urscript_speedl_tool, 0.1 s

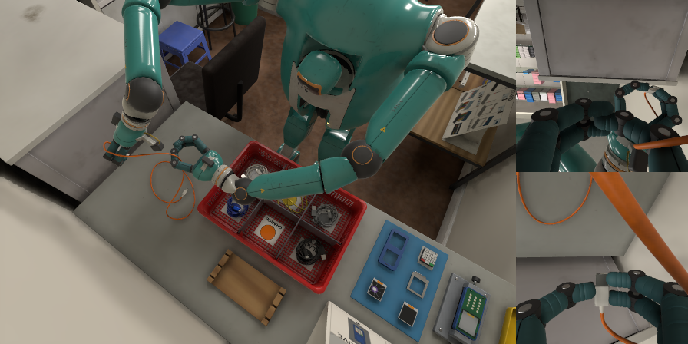R -372 607 360, -56 82 -12, -24 -30 -93, 10, tips 0 -15 129, 12 12 130, -12 13 130. L -236 611 395, -82 -14 55, -55 -1 -83, 0, tips 0 0 125, 12 3 128, -12 3 128. Base. Camera 1620, -1 89 45, 100 1 0

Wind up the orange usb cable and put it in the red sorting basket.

speedl(in_tool([0.154, 0.217, 0.021, -1.01, 0.77, 0.45]), a=5) # right
rq_move(255) # right
set_thumb([0.000, 0.000, 0.000]) # right
set_index([0.000, 0.000, 0.000]) # right
set_middle([0.000, 0.000, 0.000]) # right
speedl(in_tool([0.000, 0.000, 0.000, 0.00, 0.00, 0.00]), a=5) # left
rq_move(255) # left
set_thumb([0.000, 0.000, 0.000]) # left
set_index([0.000, 0.000, 0.000]) # left
set_middle([0.000, 0.000, 0.000]) # left
set_base([0.000, 0.000, 0.00])
